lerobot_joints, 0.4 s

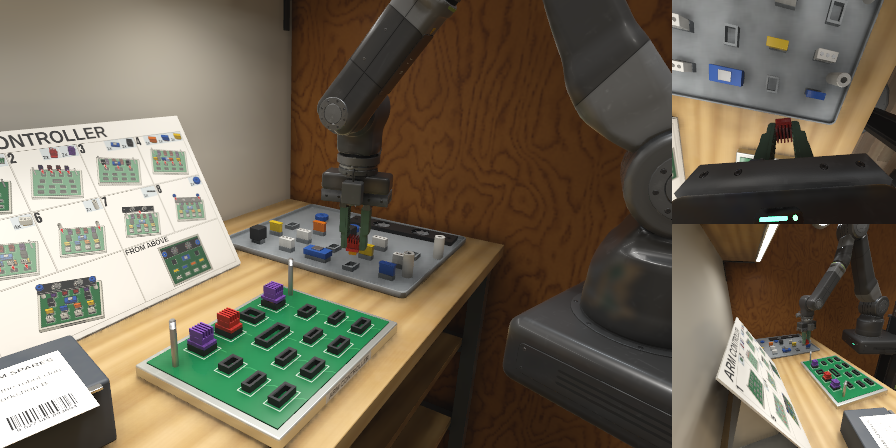R joints -24 41 101 -1 37 78, 478 109 81, 1 0 -100, -81 -59 0, 21. Torso joints 486. Base. Camera -105 638 375, 73 -61 -32, -63 -78 4
{"j1.pos": -23.5, "j2.pos": 41.4, "j3.pos": 101.5, "j4.pos": -0.6, "j5.pos": 36.8, "j6.pos": 78.0, "grip.pos": 19, "t1.pos": 486.2, "forward.pos": 0.0, "left.pos": 0.0, "turn_left.pos": 0.0}

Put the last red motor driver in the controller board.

{"j1.pos": -31.1, "j2.pos": 38.9, "j3.pos": 106.3, "j4.pos": -0.2, "j5.pos": 34.4, "j6.pos": 67.3, "grip.pos": 0, "t1.pos": 486.2, "forward.pos": 0.0, "left.pos": 0.1, "turn_left.pos": 0.0}
